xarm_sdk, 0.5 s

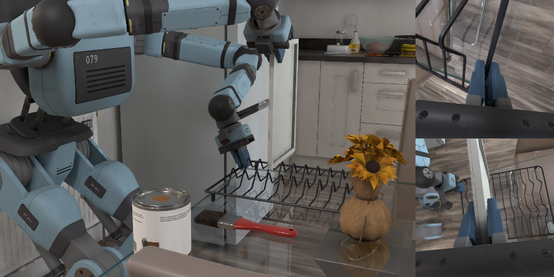R 731 -152 1112, 1 74 -67, 100 0 0, 11. L 590 18 784, 42 0 -91, -91 0 -42, 6. Camera 1114 -1322 1201, -42 88 -23, 90 43 0
right.set_servo_cartesian([731.1, -152.1, 1112.0, 179.8, -48.0, 89.9])
right.set_gripper_position(102)
left.set_servo_cartesian([589.9, 18.4, 784.3, -155.1, 0.0, -90.2])
left.set_gripper_position(51)

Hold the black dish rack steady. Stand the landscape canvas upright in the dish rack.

right.set_servo_cartesian([733.2, -155.3, 1088.2, 180.5, -48.4, 89.9])
right.set_gripper_position(0)
left.set_servo_cartesian([589.7, 18.2, 784.6, -155.0, 0.0, -90.2])
left.set_gripper_position(0)
